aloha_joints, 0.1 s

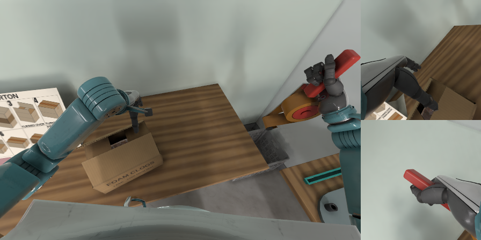R joints 1 30 14 104 138 -40 4, 457 -294 1261, 19 91 37, 94 -28 19, 0, tips 53 68 96, 20 39 72, 6 39 67. L joints 31 32 -38 133 16 -108 56, 412 177 1081, 1 -1 -100, -99 -14 0, 96, tips 15 12 123, 21 -104 125, 4 -106 126. Torso joints 449. Base. Head 4 54. Camera 103 5 1496, 59 4 -81, 7 -100 0
[0.549, 0.551, -0.660, 2.313, 0.288, -1.891, 0.971, 1.00, 0.015, 0.012, 0.123, 0.021, -0.104, 0.125, 0.004, -0.106, 0.126, 0.014, 0.530, 0.251, 1.824, 2.414, -0.702, 0.068, 0.00, 0.053, 0.068, 0.096, 0.020, 0.039, 0.072, 0.006, 0.039, 0.067, 0.449, 0.000, 0.000, 0.000, 0.070, 0.942]

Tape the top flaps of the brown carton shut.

[0.545, 0.556, -0.656, 2.317, 0.290, -1.888, 0.971, 1.00, 0.015, 0.012, 0.123, 0.021, -0.106, 0.125, 0.004, -0.107, 0.126, 0.011, 0.539, 0.248, 1.834, 2.407, -0.695, 0.070, 0.00, 0.048, 0.082, 0.086, 0.019, 0.037, 0.069, 0.007, 0.041, 0.058, 0.449, -0.001, 0.002, 0.001, 0.068, 0.943]
